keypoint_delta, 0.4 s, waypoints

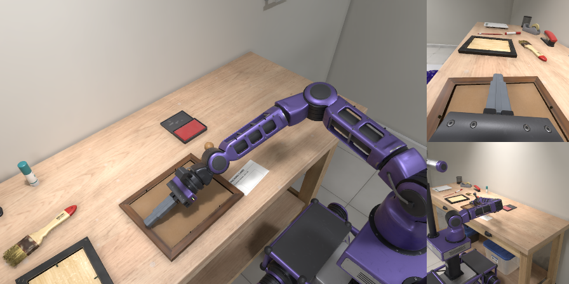R -172 746 429, -73 37 -57, -61 0 79, 0. Camera 780, 0 72 70, 100 0 0

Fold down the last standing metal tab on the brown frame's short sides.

R503513504505504497499504504
